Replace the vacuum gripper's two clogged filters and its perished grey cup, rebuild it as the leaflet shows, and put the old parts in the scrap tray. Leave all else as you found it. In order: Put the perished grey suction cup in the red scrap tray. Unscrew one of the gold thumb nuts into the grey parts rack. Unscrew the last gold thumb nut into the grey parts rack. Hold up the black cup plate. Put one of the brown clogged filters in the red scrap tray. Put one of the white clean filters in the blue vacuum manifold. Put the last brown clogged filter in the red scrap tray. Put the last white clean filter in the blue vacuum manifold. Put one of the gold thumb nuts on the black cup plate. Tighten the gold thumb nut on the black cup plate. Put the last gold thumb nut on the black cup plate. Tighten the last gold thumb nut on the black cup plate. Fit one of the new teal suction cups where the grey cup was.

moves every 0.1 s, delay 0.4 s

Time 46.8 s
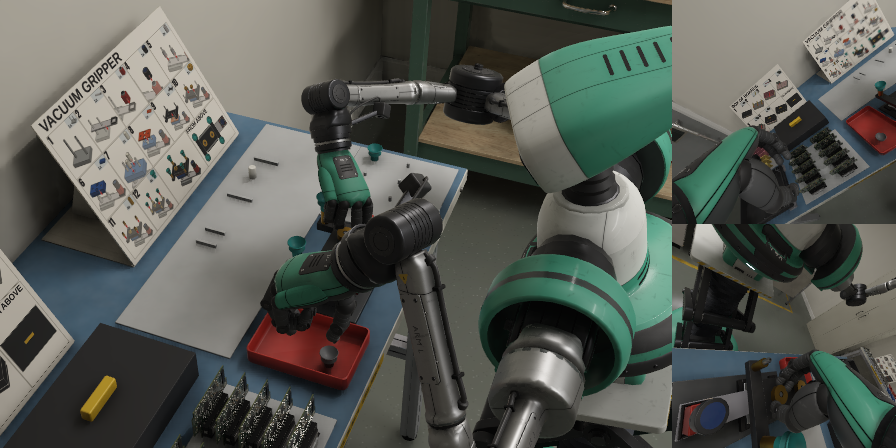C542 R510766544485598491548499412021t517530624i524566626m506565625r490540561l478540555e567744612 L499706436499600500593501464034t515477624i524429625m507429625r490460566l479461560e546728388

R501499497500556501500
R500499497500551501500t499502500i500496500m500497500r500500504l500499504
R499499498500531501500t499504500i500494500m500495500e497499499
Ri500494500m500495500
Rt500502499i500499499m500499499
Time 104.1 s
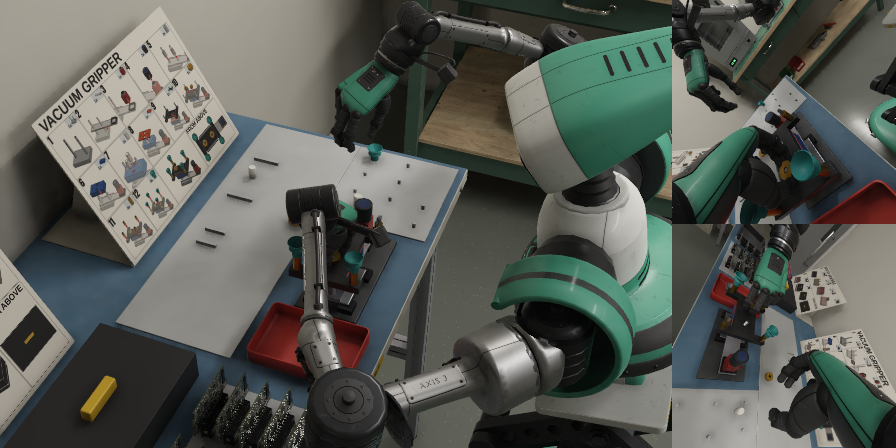C542 R516750587489598514423500436037t515521624i523573625m507573626r490540566l479539559e607736631 L504766529484599505469500405019t514469624i524434625m506435625r491460561l479460556e509732424

L500500498500535501500t500501500i500498500m500498500l500500501
L499500498500547500500t500502500i500498500m500498500
L499499499501552500500i500498500m500498500e492520519
L498499499501555500500t500502500
L498500500501557500500t500502500i499500500
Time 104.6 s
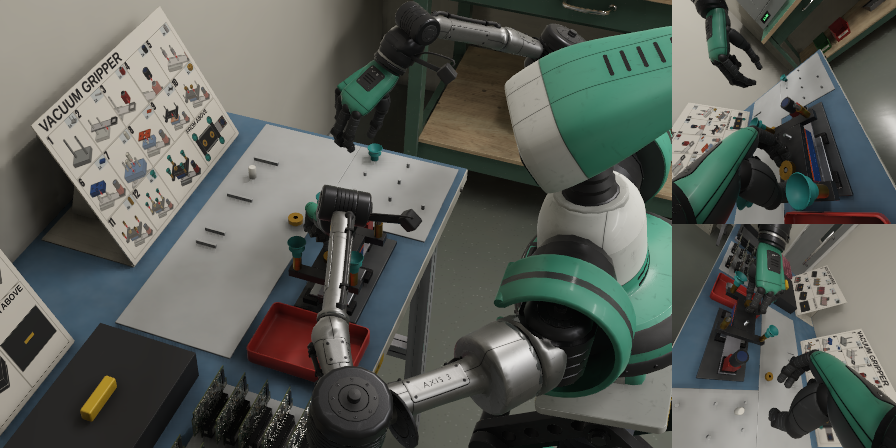C542 R516750587489598514423500436037t515521624i523573625m507573626r490540566l479539559e607736631 L504766529483599501493500400023t514471624i524432625m506433625r491460562l479460556e510729422

L498499501501551500500t502497500i499504500m500503500r499500504l500501504
L499499501500530500500i500505500m500504500
L500500500499509500500i500505500m500504500
L500500499499499500500t500499500i500501500m500500499
L500500499499491500500t500493498i499502499m500502499r500500499l500500498e501496493
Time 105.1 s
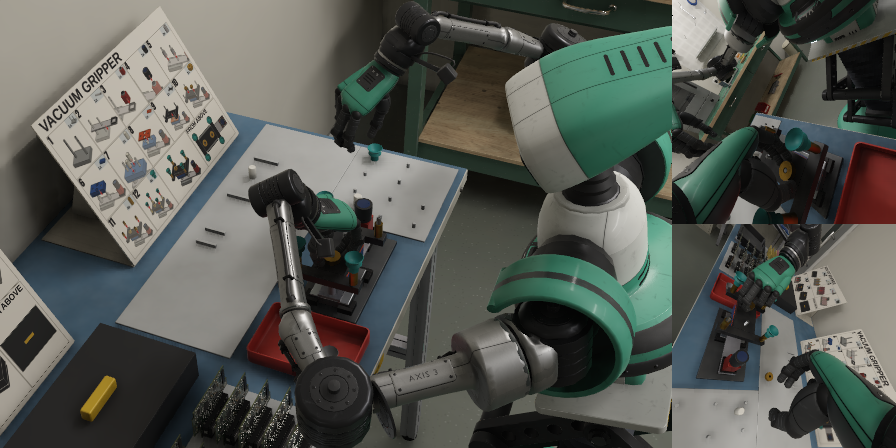C542 R516750587489598514423501436037t515521624i523573625m507573626r490540566l479539559e607736631 L504766529492598516413501451027t513473624i524431625m506431625r491460562l479460556e506737433

L501501499499470501500t501486496i499505498m500505498r500500497l501500497
L502500500499451501500t502485496i499507498m500507498
L502499500500444500500t502486496m500508498r500500497l501499497e513490461
L502500500500444500500i499507498r500500497
L502500501500447500500i499508498m499509497l501500498
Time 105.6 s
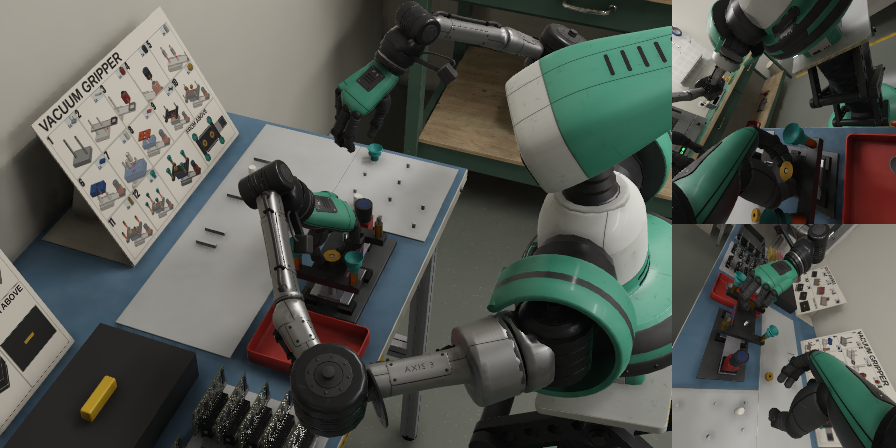C542 R516750587489598514423500436037t515521624i523573625m507573626r490540566l479539559e607736631 L503766530493599516410501456022t514470624i524434625m506433625r490460565l478461559e504738439

L501500501500450500500t502489497i499507499m499508498r500500498l500500498
L501500501501466500500t501495499i499502500m500503499r500499500l500500499
Lt500500499i500499500m501499500r500500501l500500501
Lt500501500i500498500m501498500
Lt500501500i500498500m500498500
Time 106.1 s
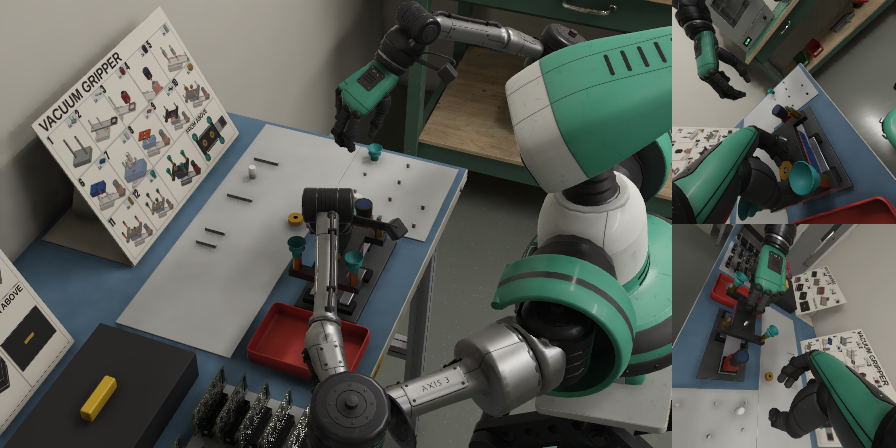C542 R516750587489598514423500436037t515521624i523573625m507573626r490540566l479539559e607736631 L504766530484599502488500401020t514469624i524435625m506434625r490460561l479460555e510733423

Lt500502500i500497500m500498500
Lm500498500
L500500500500502500500t501502500m500499500r500500501l500500501
L499500499500517500500t501503501r500500502l500500502
L499499498500536500500t501503501r500500502
L498499499501548500500r500500502l500500502
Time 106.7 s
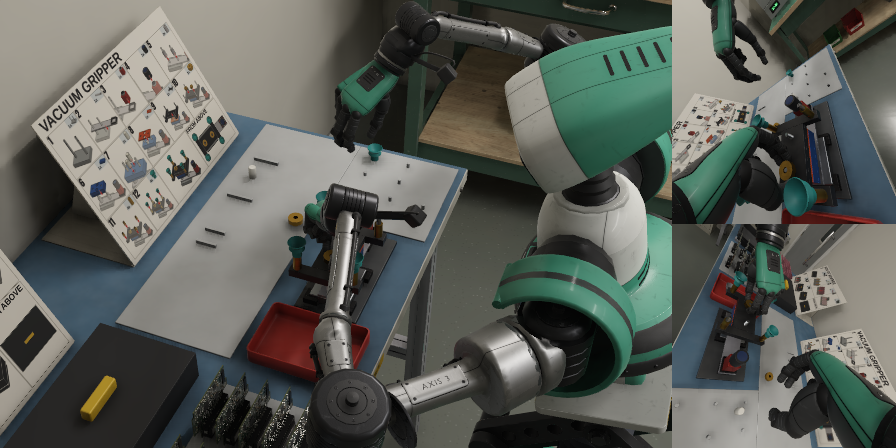C542 R516750587489598514423500436037t515521624i523573625m507573626r490540566l479539559e607736631 L504766530483599499509501400026t514472624i524431625m507431625r490460562l479460556e510731422

L498499500501553500500t500501500r500500502e492509519
L498500500501555500500t500501500l500500502
L498499500501557500500r500500501
L499499500501550500500t500495500i500504500m500504500l501500501e489504540
L500499500500527500500i500505500m500505500
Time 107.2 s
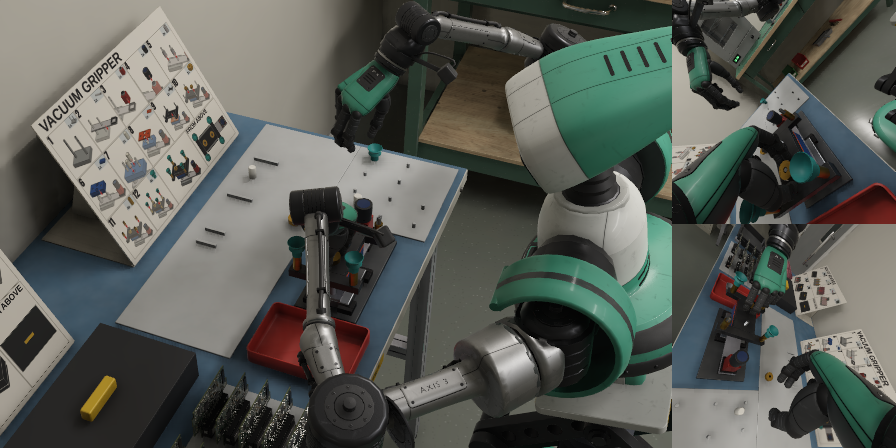C542 R516750587489598514423500436037t515521624i523573625m507573626r490540566l479539559e607736631 L504766529485599508455500411030t515475624i524430625m507430625r490460564l478461558e509734423

L500499500499507500500t500495500i500505500m500505500
L500500499499499500500t500499500i500501500m499500500
L500500499499489500500t501494498i499503499m500502499r500499499l500500499
L501501500499468500500t502487496i499506498m500505498r500500497l500500497
L502500500499450500500t502485495i499508497m500507497e511493461
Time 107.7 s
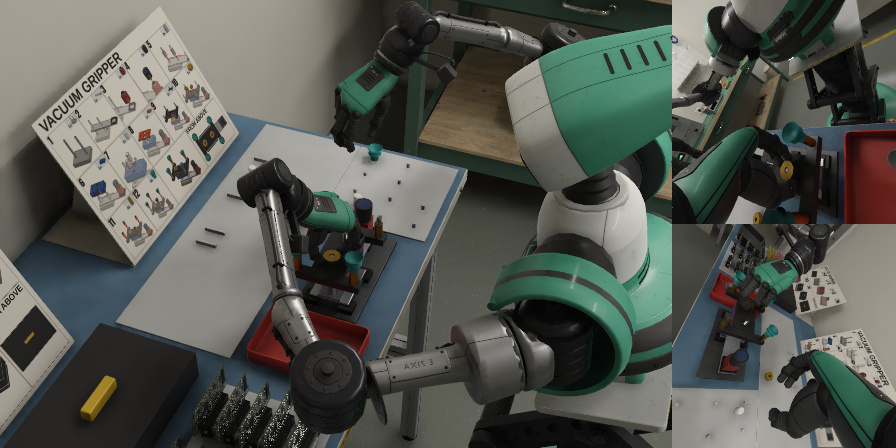C542 R516750587489598514423500436037t515521624i523573625m507573626r490540566l479539559e608735631 L503766530495598518406501466023t515472624i524433626m506433625r490460566l479461560e504737439

L502500499500444500500i499508498r500500497l501500497
L503500500500444500500t502486496i498509498m500508498r500500497
L502500501500446500500i498510498r500500497l501499498
L502500501500451500500t502489497i499508498m500506498l500500498
L501500501501469500500t501495499i500502499m500502499r500500501l500501500
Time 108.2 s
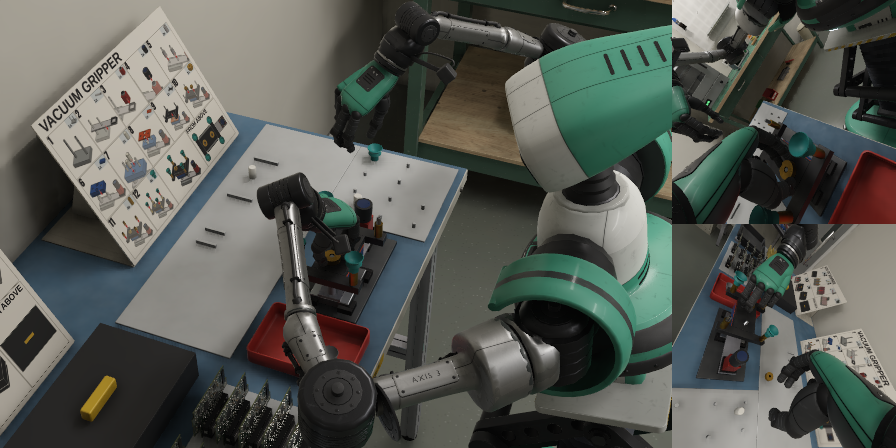C542 R516750587489598514423500436037t515521624i523573625m507573626r490540566l479539559e608735631 L503766529487599510436500423020t514469623i524434625m506434625r490460563l479460557e507736430

L501500500501491500500t500500499i500499500m500499500l500501501
L500500499500517500500t501500500i500497500m500498500e501500497
L499500498500538501500t501501500i500497500m500498500
L499499498500549501500t500502500i500497500m500497500
L499499499501553500500
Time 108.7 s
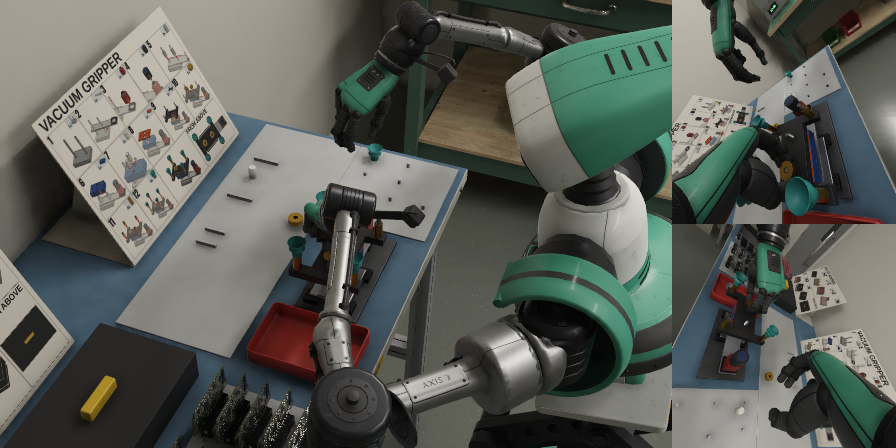C542 R516750587489598514423500436037t515521624i523573625m507573626r490540566l479539559e608735631 L504766530484599499508501400021t513470624i524434625m507435625r491460561l479461555e510731422

L498499500501555500500t500501500i500499500m500499499
L498500500501558500500t501502500i500501500r500500502l500500502e486507542
L498500500500548500500t501498501i500505500m500504500r500499505l500500504
L499500501500524500500m500503501
L500499500i500505500m500504501
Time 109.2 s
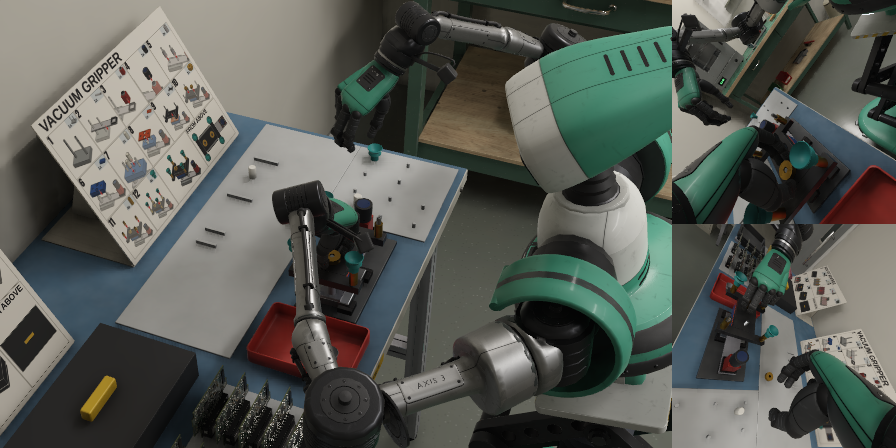C542 R516750587489598514423500436037t515521624i523573625m507573626r490540566l479539559e607736631 L504766529487598511437500423027t514472624i524430625m506430625r491460561l479461555e508734426

L501499499499499500500t501500500i499501500m499500500
L501500499499487500500t501495498i499502499m500502499r499500499
L501501500499465500500t501490497i499504499m500504498r499500497l500500497
L501500500499449500500t501488497i499505499m500505498l501500497e512492460
L502500500500446500500t501488497i499506499m500506498r500500497
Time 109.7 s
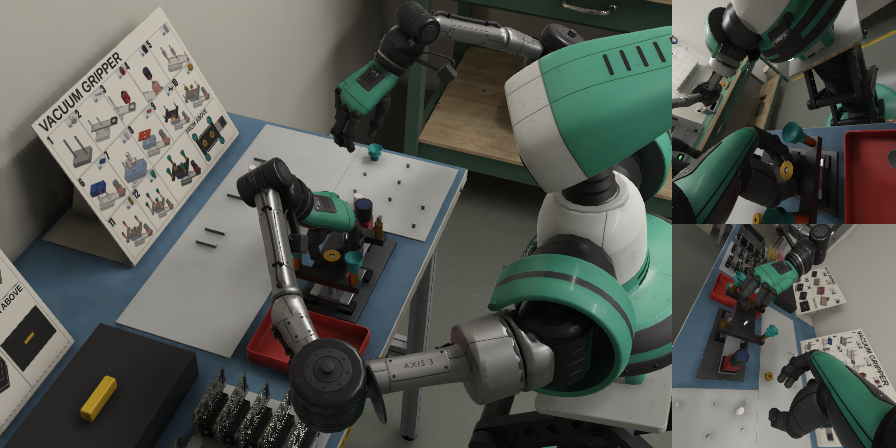C542 R516750587489598514423500436037t515521624i523573625m507573626r490540566l479539559e607736631 L503766530495598517406501466023t514471625i524434626m506433626r491459566l479461559e504736439

L502500500500447500500t501487496i499508498m500507498r500500497l501499498
L501500501500449500500t501486496l501500498
L501500501500452500500t502488497i499506498r500500498l500500498
L500500501500468501500t501495499i499502499m500503499r500499500l500501500e500489500
L500500500500489501500t500501500i500499500m500499500r500500501l500500502
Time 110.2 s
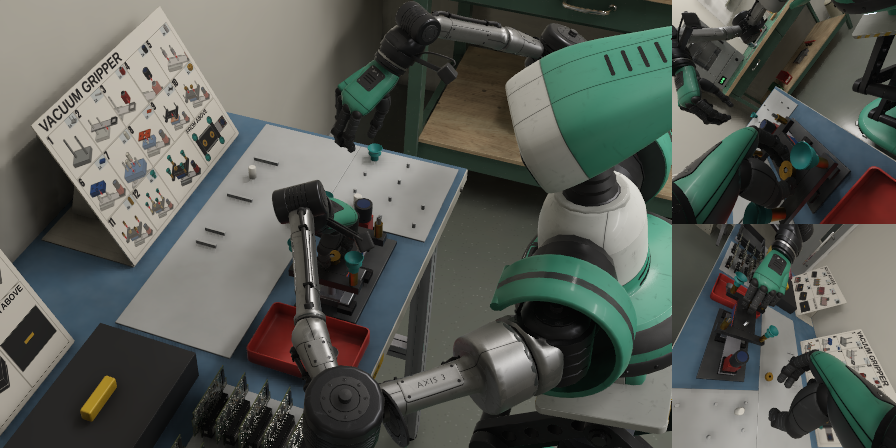C542 R516750587489598514423500436037t515521624i523573625m507573626r490540566l479539559e607736631 L504766529485599508454500411020t514469624i524434625m506433625r490460563l479461557e508734426

L500500499500515500500t500501500i500498500m500498500
L499500498500537500500t500501500m500498500r500500501
L498500498501549500500t500502500i500498500m500498500
L498499499501553500500t500503500i500498500m500498500
L498499500501555500500t500502500i500498500
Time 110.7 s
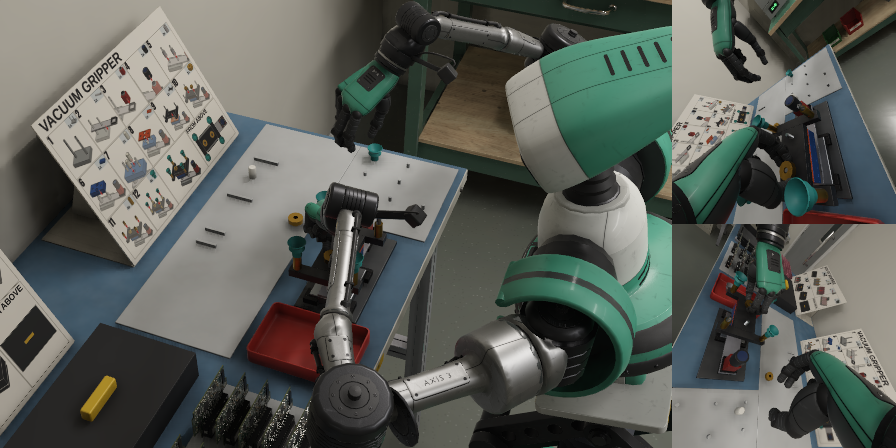C542 R516750587489598514423500436037t515521624i523573625m507573626r490540566l479539559e607736631 L504766530483599500505500400023t514470624i524434625m506432625r490459562l479461556e510729422

L498499501501558499500e486507541
L499499501501550499500t501497500i500504500m500505500r500500504l500500503
L500499501500527500500
Li500505500m500505500
L501499499500500500500i499501500m500501500
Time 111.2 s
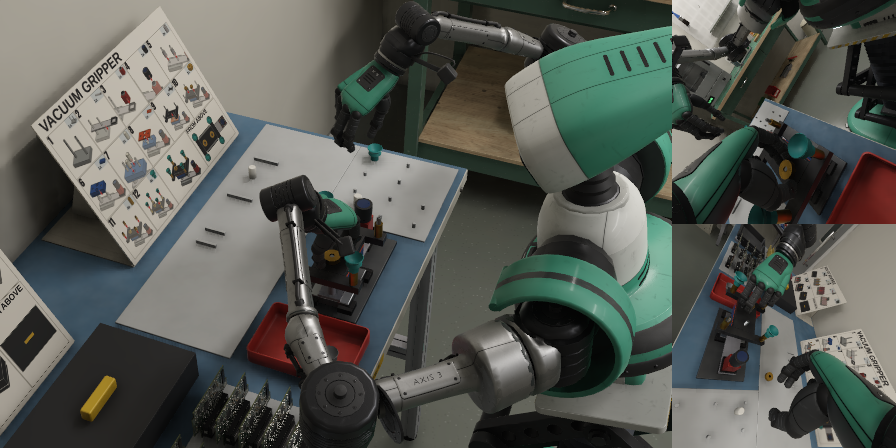C542 R516750587489598514423500436037t515521624i523573625m507573626r490540566l479539559e607736631 L503766529489598514423500436028t514473624i524430625m506429625r490459562l479461557e507735429

L501500499500490500500t501493498i499503499m500503498r500500498l501500499
L501500499499468500500t502486496i499506498m500506497r500500497l501500497
L502500500499450500500t502484495i499507498m500507497r500500497e512492461
L502500500500445500500i499508498r500500497l501500497
L502499500500446500500m499507498r500500497
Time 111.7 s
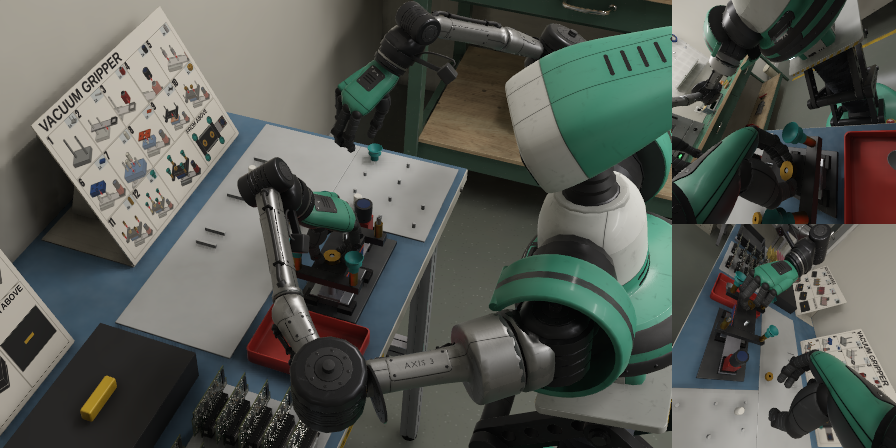C542 R516750587489598514423500436037t515521624i523573625m507573626r490540566l479539559e607736631 L503766530494598517407501464023t515471624i524433626m506434625r490459566l478461560e504736439

L502500501500449500500r500500497l500500498
L502500501501451500500t503487496i499507498l500500498
L501499501501466500500t501494498i499503499m500503499r500499500l500500499e501489498
Lt500501500i500499500m501499500r500500502l500500501
Li500499500m501498500
